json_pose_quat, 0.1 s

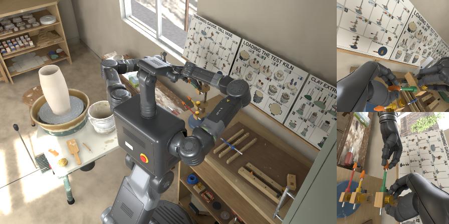R 472 109 312, 33 -31 -89, 68 73 0, 19, tips 16 30 124, 24 65 125, 6 64 125, -10 42 56, -22 42 51. L 502 218 284, -24 -91 -34, -97 26 0, 8, tips 15 -36 125, 24 -58 125, 6 -59 126, -10 -43 56, -22 -42 51. Base. Camera -604 -685 1315, 53 51 -67, 69 -72 0
{"right": {"position": [0.472, 0.109, 0.312], "rotation": [0.218, 0.356, 0.905, -0.087], "gripper": 0.019, "thumb": [0.016, 0.030, 0.124], "index": [0.024, 0.065, 0.125], "middle": [0.006, 0.064, 0.125], "ring": [-0.010, 0.042, 0.056], "little": [-0.022, 0.042, 0.051]}, "left": {"position": [0.502, 0.218, 0.284], "rotation": [0.454, 0.499, -0.650, 0.350], "gripper": 0.008, "thumb": [0.015, -0.036, 0.125], "index": [0.024, -0.058, 0.125], "middle": [0.006, -0.059, 0.126], "ring": [-0.010, -0.043, 0.056], "little": [-0.022, -0.042, 0.051]}, "base": [0.000, 0.000, 0.000]}

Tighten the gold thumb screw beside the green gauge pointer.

{"right": {"position": [0.472, 0.108, 0.312], "rotation": [0.230, 0.193, 0.953, -0.049], "gripper": 0.021, "thumb": [0.015, 0.030, 0.124], "index": [0.024, 0.067, 0.125], "middle": [0.006, 0.066, 0.125], "ring": [-0.010, 0.041, 0.056], "little": [-0.021, 0.041, 0.052]}, "left": {"position": [0.502, 0.217, 0.284], "gripper": 0.000, "thumb": [0.015, -0.045, 0.122], "index": [0.022, -0.055, 0.124], "middle": [0.006, -0.053, 0.123]}}
